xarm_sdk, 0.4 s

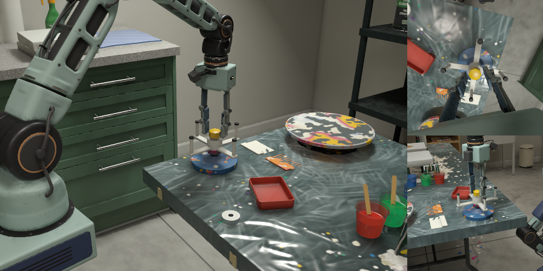R 583 70 115, 0 0 -100, -31 95 0, 46. Camera -219 -735 592, 63 67 -40, 73 -68 1
arm.set_servo_cartesian([583.3, 69.5, 114.7, -179.9, 0.2, -161.8])
arm.set_gripper_position(283)

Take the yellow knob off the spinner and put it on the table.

arm.set_servo_cartesian([583.3, 69.4, 114.7, -179.9, 0.2, -213.0])
